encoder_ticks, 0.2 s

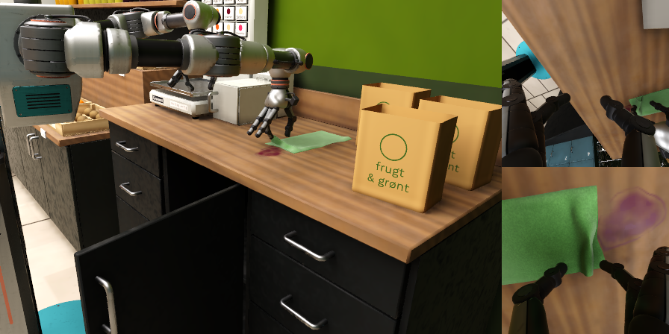R joints 87 8 -95 31 -90 88 19, 725 -134 915, -3 -7 -100, -100 -8 3, 49, tips 0 -38 145, 23 100 131, 0 30 147, -23 100 131. L joints 96 28 -87 88 -79 89 43, 537 73 1053, -3 -16 -99, 96 -30 2, 46, tips 0 33 145, 23 -97 134, 0 -31 147, -23 -103 129. Torso joints 684. Base. Camera 6 -1209 1264, 47 82 -34, 87 -49 2
3040,2133,962,2400,1028,3046,2267,49,0,-38,145,23,100,131,0,30,147,-23,100,131,3137,2372,1063,3053,1148,3061,2541,46,0,33,145,23,-97,134,0,-31,147,-23,-103,129,684,0,0,2048

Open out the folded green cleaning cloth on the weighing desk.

3031,2130,961,2395,1026,3037,2265,43,0,-35,145,23,101,130,0,22,145,-23,101,130,3134,2403,1061,3088,1144,3037,2702,46,0,32,145,23,-102,129,0,-31,147,-23,-104,129,684,0,0,2048
